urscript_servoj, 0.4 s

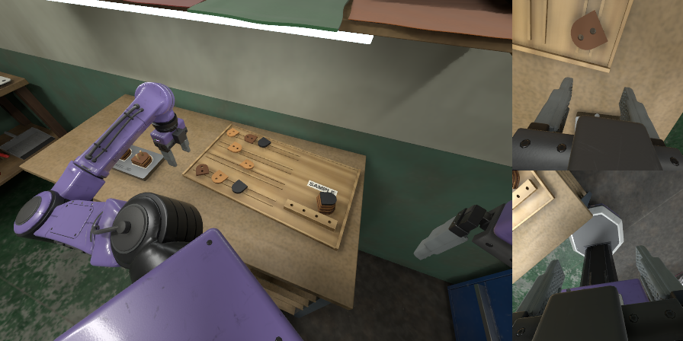R joints 168 25 54 114 5 -96 88, 326 -66 328, 0 0 -100, 0 -100 0, 94. L joints 118 136 79 120 -51 -137 -28, 208 587 94, 0 0 -100, -90 -44 0, 62. Torso joints 706. Base. Head 50 51. Camera 99 59 597, 41 48 -78, 77 -64 0
servoj([2.9371, 0.4321, 0.9462, 1.9914, 0.0865, -1.6816, 1.5363]) # right
rq_move(0) # right
servoj([2.0648, 2.3669, 1.3744, 2.0864, -0.8972, -2.3991, -0.4910]) # left
rq_move(87) # left
set_torso([0.706])
set_base([0.000, 0.000, 0.0000])
set_head([0.8712, 0.8881])

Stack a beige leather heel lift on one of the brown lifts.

servoj([2.9369, 0.4320, 0.9462, 1.9906, 0.0870, -1.6821, 1.5362]) # right
servoj([2.1665, 2.3026, 1.2515, 2.1846, -0.8698, -2.4462, -1.1860]) # left
set_base([0.000, 0.000, -0.0003])
